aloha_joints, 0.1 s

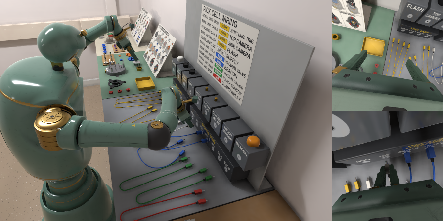R joints 98 21 -93 90 84 -90 101, 633 -70 54, 50 0 -87, 0 -100 0, 12. L joints 96 84 -50 126 128 -116 80, 454 382 255, 50 0 -87, 0 -100 0, 110. Torso joints 228. Camera 281 -844 742, 23 78 -58, 96 -29 0
[1.683, 1.462, -0.878, 2.206, 2.235, -2.033, 1.398, 1.00, 1.719, 0.374, -1.627, 1.579, 1.458, -1.570, 1.759, 0.11, 0.228]

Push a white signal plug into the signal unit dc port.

[1.683, 1.462, -0.878, 2.206, 2.235, -2.032, 1.397, 1.00, 1.716, 0.366, -1.620, 1.544, 1.458, -1.558, 1.728, 0.00, 0.228]
